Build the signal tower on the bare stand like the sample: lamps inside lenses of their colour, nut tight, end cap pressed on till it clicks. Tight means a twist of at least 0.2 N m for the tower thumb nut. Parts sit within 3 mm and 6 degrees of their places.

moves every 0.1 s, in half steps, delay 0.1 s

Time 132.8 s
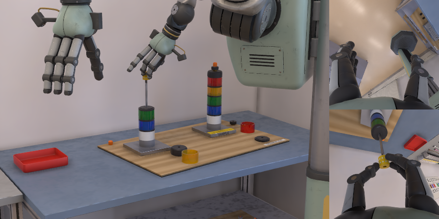C513 R482577710449584517453490412021t500481644i523511644m500520646r477578645e582503733 L457549517501600500540500592126t500576645i523426647m500426647r477426647e517462475

hold
hold
R499498498
hold
hold
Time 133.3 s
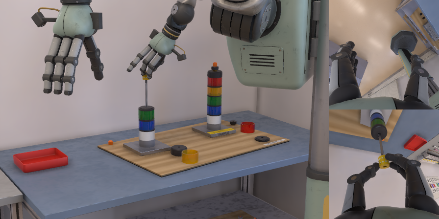C513 R482577710449584517453490412021t500481644i523511644m500520646r477578645e582503733 L457549517501600500540500592126t500576645i523426647m500426647r477426647e517462475

hold
R504522501
R504546501
R502566501
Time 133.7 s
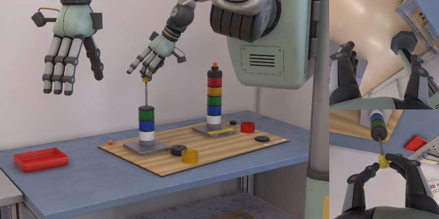C513 R482581710449584518453490412021t500481644i523511644m500520646r477578645e582503733 L457549517501600500540500592126t500576645i523426647m500426647r477426647e517462475

R502576499e486522502
R504574499e488520502
R504562499e488522502
R502544499e490518501
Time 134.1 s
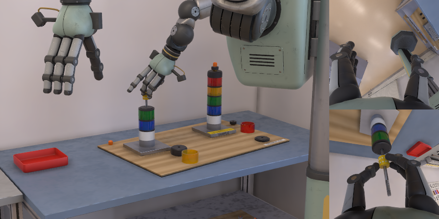C513 R482596710449584518453490412021t500481644i523511644m500520646r477578645e579508734 L457549517501600500540500592126t500576645i523426647m500426647r477426647e517462475

R502528499e492510500
R504514499
hold
hold
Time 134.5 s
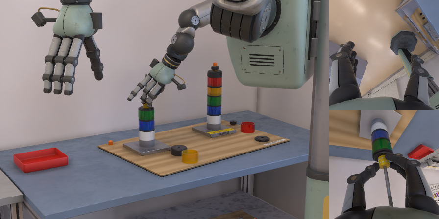C513 R482602710449584518453490412021t500481644i523511644m500520646r477578645e578511734 L457549517500600500540500592126t500576645i523426647m500426647r477426647e517462475

R502500499t500503499m500495498
Rt500501500m500499500
Rt500499500i500501500m500501500
R502500499t500499500
Rt500499500i500502500m500501500
Rt500498500i500502500m500501500
Rt500494500i500506501m500505500r500502499
R506496498t500491500i500513501m500508500r500513493
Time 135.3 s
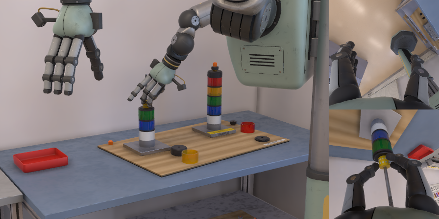C513 R482602710449584517453490412026t500479645i523513644m500522646r477578645e578511734 L457549517501600500540500592126t500576645i523426647m500426647r477426647e517462475

R528482487t500488500i500516502m500511500r500515491
R556470479t500488500i500517501m500512500r500514492
R581474486497502497500t500487500i500516501m500512500r500512491
R597490497495504491500t500489500i500513500m500511500r500510492
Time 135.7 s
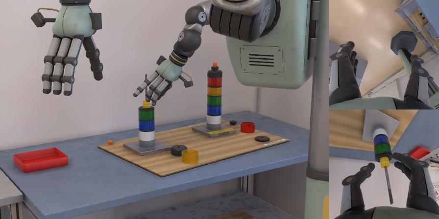C513 R490598708449584517453490412049t500467645i523530646m500534647r477593637e584511734 L457549517501600500540500592126t500576645i523426647m500426647r477426647e517462475

R600508513494506487500m500506500r500507494
R596522525494506487500m500502500r500505496
R593530532492506486500
R593532532492506486500
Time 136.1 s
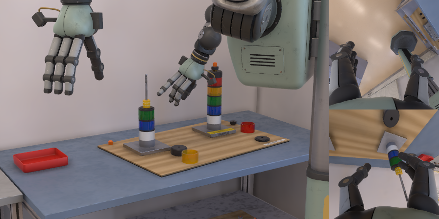C513 R511601711457589515449490415065t500459645i523540646m500541647r477602629e604516732 L457549517501600500540500592126t500576645i523426647m500426647r477426647e517462475

R593530532492506486500
R595530532491506484500
R593528532491506484500
R592530533491508484500
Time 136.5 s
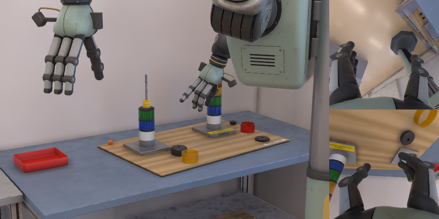C513 R531608718468594510444490418065t500458645i523540646m500541647r477603629e623522725 L457549517500600500540500592126t500576645i523426647m500426647r477426647e517462475

R593530532489508485500
R593530532489506485500e552512465
R593530532489506485500e544512468
R593530532492506486500e535508471
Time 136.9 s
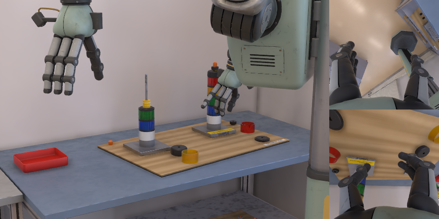C513 R552615725479598504439490422065t500458645i523540646m500541647r477603629e636525717 L457549517501600500540500592126t500576645i523426647m500426647r477426647e517462475

R593530532492508486500e533506471
R593532532490508486500e528492477
R589532531490506488500e519478486
R587534530493504490500
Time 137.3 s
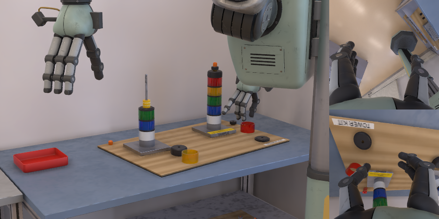C513 R572622732489599497434490426065t500458645i523540646m500541647r477603629e644526711 L457549517500600500540500592126t500576645i523426647m500426647r477426647e517461475

R568532523496504493500
R546530513498502494500
R525518507
R509506501499500498500
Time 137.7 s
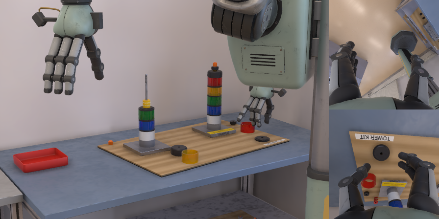C513 R585629737494600494432491427065t500458645i523540646m500541647r477603629e646523709 L457549517500600500540500592126t500576645i523426647m500426647r477426647e517461475

hold
R499498498
hold
hold
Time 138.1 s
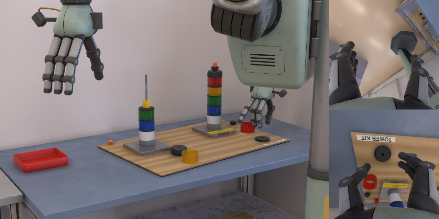C513 R585630737494600493432491427065t500458645i523540646m500541647r477603629e645523710 L457549517500600500540500592126t500576645i523426647m500426647r477426647e517461475

R499498498
hold
R499498498
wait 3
R501522498
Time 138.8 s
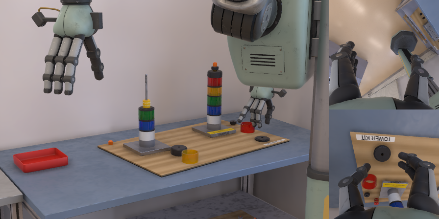C513 R585629737494600493432491427065t500458645i523540646m500541647r477603629e645523710 L457549517500600500540500592126t500576645i523426647m500426647r477426647e517461475

R503544497
R503550497
R504548499t500502500i500498500m500498500e483510513
R501538498t500501500i500499500m500499500e483508513
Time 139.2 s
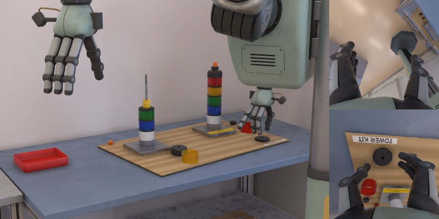C513 R585637737494600493432491427065t500458645i523540646m500541647r477603629e642523712 L457549517500600500540500592126t500576645i523426647m500426647r477426647e517461475

R502526499t500505500i500496500m500497500r500498501e485496513
R503514497t500501500i500499500m500499500r500500499
R503508497t500504500i500496500m500495500r500501499
Rt500505500i500495500m500495500
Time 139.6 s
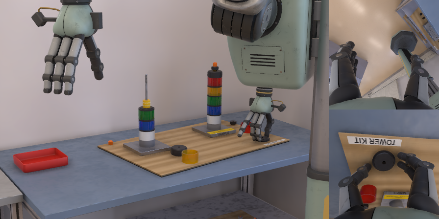C513 R585643737495600494432492427061t500460644i523538646m500539647r477601631e640523715 L457549517500600500540500592126t500576645i523426647m500426647r477426647e517461475

Rm500495500
Rt500505501i500495501m500495500
Ri500495500m500495500
Rt500505501i500495500m500495500
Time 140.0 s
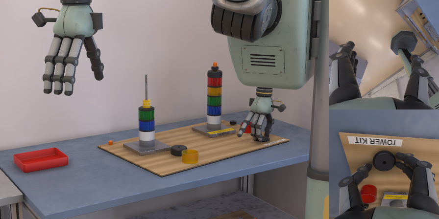C513 R585643737495600495432493427055t500461644i523534646m500534647r477603629e640524715 L457549517500600500540500592126t500576645i523426647m500426647r477426647e517462475

Ri500495500m500495500
Ri500495500m500495500
Rt500505500i500495500m500495500
Ri500495500m500499500
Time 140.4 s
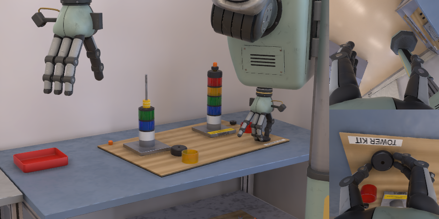C513 R585643737495600495432493427050t500461645i523528647m500529647r477603629e640524715 L457549517501600500540500592126t500576645i523426647m500426647r477426647e517462475

Rt500501500i500495500
Ri500499500m500499500
Rt500504500i500498499m500496499r500498502
Rt500507500i500498499m500495499r500494505
hold
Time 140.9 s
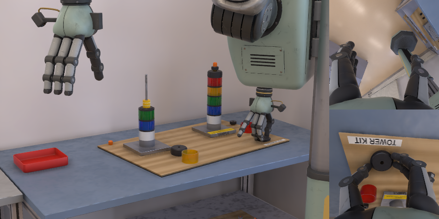C513 R585643737495600495432493427049t500461645i523524647m500528647r477603629e640524715 L457549517501600500540500592126t500576645i523426647m500426647r477426647e517462475

Rr500494505
Rr500494505
Rr500494505
Rr500494504
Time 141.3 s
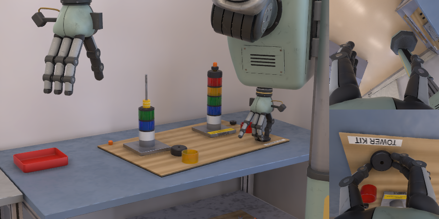C513 R585643737495600495432493427048t500461645i523524646m500526646r477596635e640524715 L457549517500600500540500592126t500576645i523426647m500426647r477426647e517462475

Rr500498502
R501500496
R501494496r500498501
R501492498i500497499r500498501
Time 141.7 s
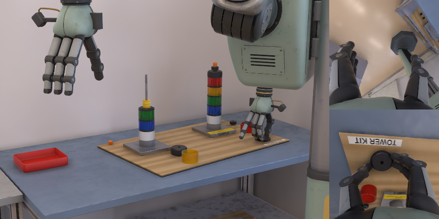C513 R585642737495600495432493427046t500462645i523524646m500526646r477592638e640524715 L457549517501600500540500592126t500576645i523426647m500426647r477426647e517462475

R501492498t500505499i500496499m500496499
R501490498i500495499r500497502
R499486498r500496502
R496470495
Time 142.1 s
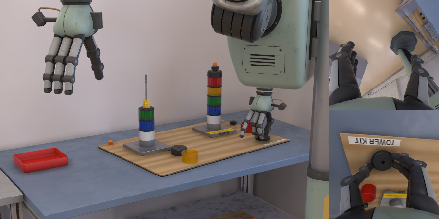C513 R585641737494600493432491427044t500464645i523524646m500526646r477589639e641523714 L457549517500600500540500592126t500576645i523426647m500426647r477426647e517462475

R488454487
R465452469r500498501
R443458450500496500500e492506507
R432474441498494501500
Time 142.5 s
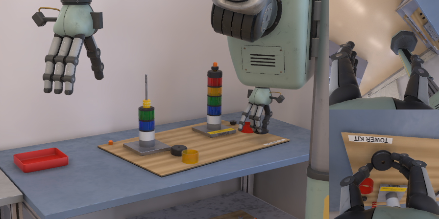C513 R581633733494600493432491427044t500464645i523524646m500526646r477585641e642522712 L457549517500600500540500592126t500576645i523426647m500426647r477426647e517462475

R425484439498494501500
R426492435498494501500
R424494435500494500500
R424494437499494502500
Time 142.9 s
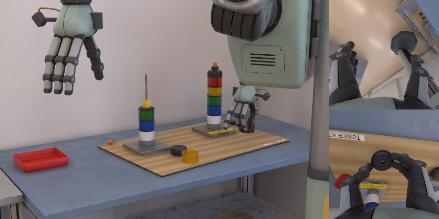C513 R565629721494600493435490424044t500464645i523524646m500526646r477584642e634522719 L457549517500600500540500592126t500576645i523426647m500426647r477426647e517461475

R426494435499494502500
R428496434498494501500
R426496435498494501500
R424496437498494501500
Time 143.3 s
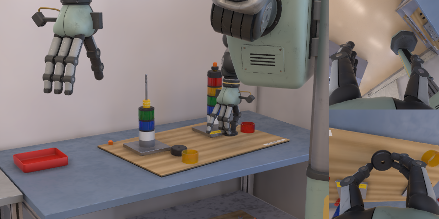C513 R549628707494599492439490422044t500464645i523524646m500526646r477584642e616521728 L457549517500600500540500592126t500576645i523426647m500426647r477426647e517461475

R426496437499494502500
R424494435499494502500
R426494437498494501500
R429496440500494500500
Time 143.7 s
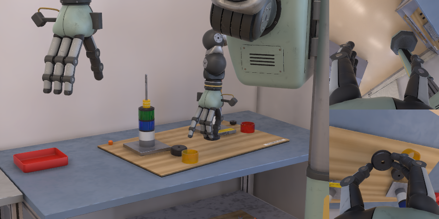C513 R532628693494599491442489419044t500464645i523524646m500526646r477584642e592520734 L457549517500600500540500592126t500576645i523426647m500426647r477426647e517461475

R437500446500496500500
R452504458499496502500
R466508471
R485506484
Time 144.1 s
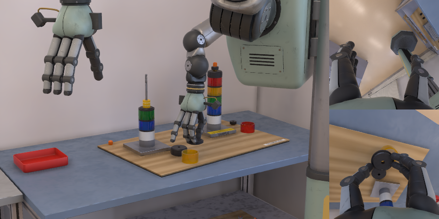C513 R518628682494599490445489417044t500464645i523524646m500526646r477584642e571522733 L457549517501600500540500592126t500576645i523426647m500426647r477426647e517461475

hold
hold
hold
hold
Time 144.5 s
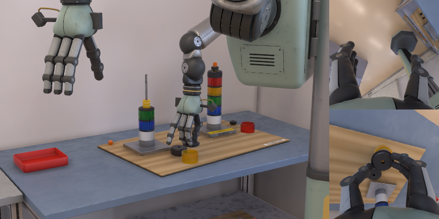C513 R516629680493599490446488417044t500464645i523524646m500526646r477584642e568522732 L457549517500600500540500592126t500576645i523426647m500426647r477426647e517461475

hold
R502500501
R503500503
hold
hold
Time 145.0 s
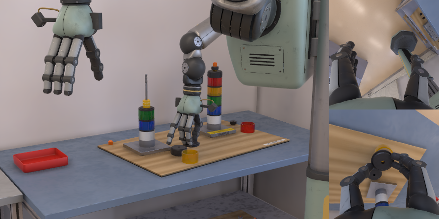C513 R516629680493599490446488417044t500464645i523524646m500526646r477584642e568522732 L457549517501600500540500592126t500576645i523426647m500426647r477426647e517461475

hold
R498512494
R495524489
R497524490
R501516496
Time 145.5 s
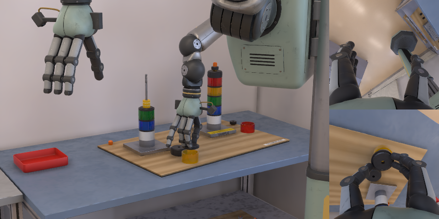C513 R516632679493599490446488417044t500464645i523524646m500526646r477584642e566524732 L457549517500600500540500592126t500576645i523426647m500426647r477426647e517461475

R502510499
R502508499t500504500i500496499m500497500
R502504499t500501500i500499500m500499500
R502502499t500499500i500501500m500501500
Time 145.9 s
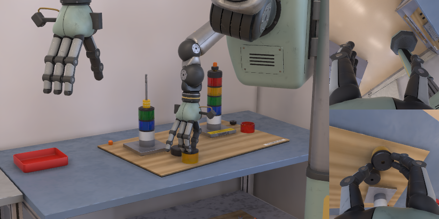C513 R515635679493599490446488417044t500464645i523524646m500526646r477584642e565526731 L457549517501600500540500592126t500576645i523426647m500426647r477426647e517461475

hold
Rt500499500i500501500m500501500
Rt500498500i500502500m500502500
Rt500496500i500504500m500504500
Rt500493500i500509500m500511500r500506496
R502500499502500501500t500491500i500515500m500515500r500512492
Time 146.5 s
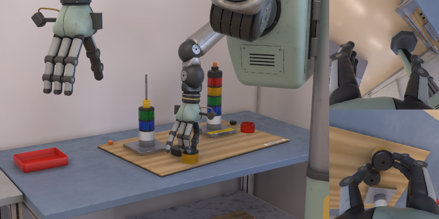C513 R515635679493599490446488417050t500461645i523527646m500528646r477584642e565526731 L457549517501600500540500592126t500576645i523426647m500426647r477426647e517461475

R506500498512502511500i500514500r500513491e498498501
R510500497521502521500t500496500m500507500r500510493
R509500495525504526500t500499500r500507495
R509504495525504528500t500502500i500499500m500498500r500506495
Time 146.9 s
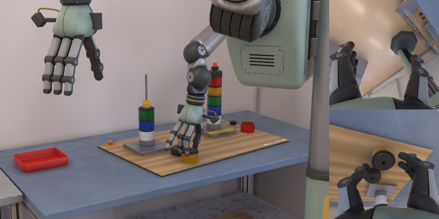C513 R516635679483599500446491417070t500454645i523541647m500541646r477597633e565526731 L457549517501600500540500592126t500576645i523426647m500426647r477426647e517462475

R509504495526502530500t500501500i500499500m500499500
R509504495525502528500t500505500i500496500m500497500r500501500
R507502496522502525500t500502500i500499500m500499500r500502499
R505502496519500521500t500501500e516532497
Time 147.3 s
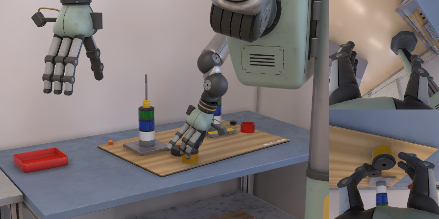C513 R517636678464591518445495417066t500456645i523540647m500540646r477602630e565532731 L457549517501600500540500592126t500576645i523426647m500426647r477426647e517462475

R507504496518500518500t500504500i500497500m500497500r500498501
R506502500512500511500t500502500i500501500m500500501r500499500e502504499
Ri500501500m500501500r500502498
R500496500501500502500i500501500m500501500r500502498
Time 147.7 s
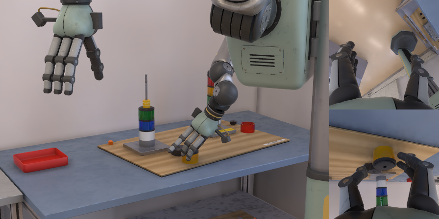C513 R518637678455585528445498416063t500458645i523539647m500539647r477598633e567537730 L457549517500600500540500592126t500576645i523426647m500426647r477426647e517462475

hold
Rr500504496
Rt500501500i500499500m500499500r500504496
R502502499t500505500i500495500m500495500
R501504498
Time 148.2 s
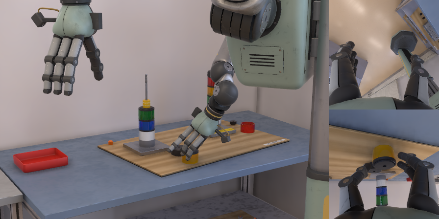C513 R517636678455585528445498416063t500459645i523539647m500539647r477598633e567536730 L457549517501600500540500592126t500576645i523426647m500426647r477426647e517462475

Rt500505500i500495500m500495500
Rt500505500i500495500m500495500
Rt500505500i500495500m500495500
Rt500499500i500495500m500499500
